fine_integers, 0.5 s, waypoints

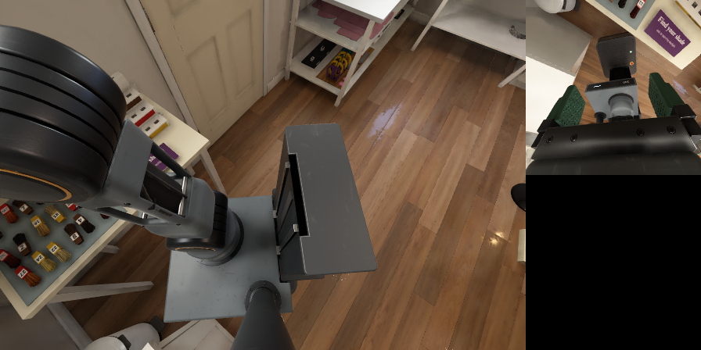R 432 -22 456, 0 0 -100, 0 -100 0, 94. Base. Head -94 65. Camera -63 106 757, -3 -42 -91, -100 7 0
43231,-2160,45620,31414,-1,-12,9400,0,0,0,-16389,11395

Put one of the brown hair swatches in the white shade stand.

43104,-2172,45691,31413,-4,5,9400,12976,-94,-125,-16374,11394
